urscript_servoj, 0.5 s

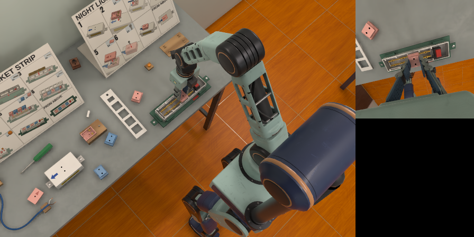R joints -2 31 -9 122 10 28 -13, 433 -35 77, 0 0 -100, -1 -100 0, 29. Torso joints 386. Base. Camera 26 489 1467, 23 -29 -93, -69 -72 6
servoj([-0.0413, 0.5460, -0.1512, 2.1237, 0.1738, 0.4867, -0.2316])
rq_move(202)
set_torso([0.386])
set_base([0.000, 0.000, 0.0000])

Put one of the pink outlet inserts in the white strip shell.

servoj([-0.0344, 0.5708, -0.1406, 2.1266, 0.1807, 0.4569, -0.2372])
rq_move(216)
set_base([0.000, 0.000, 0.0002])
